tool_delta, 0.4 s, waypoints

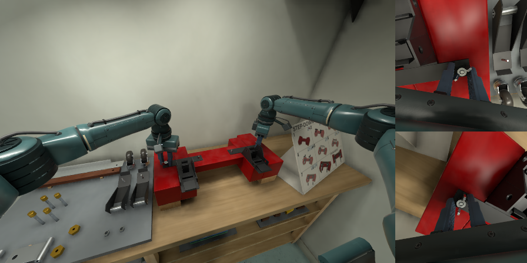R 295 384 517, -1 100 1, -51 1 -86, 23. L -128 385 398, -1 100 0, -99 -1 13, 25. Base. Head -15 31. Camera 526, 0 52 86, 100 0 0

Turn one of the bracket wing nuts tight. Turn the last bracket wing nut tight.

R500500499500501386522 L500500500500500387521 B500500500
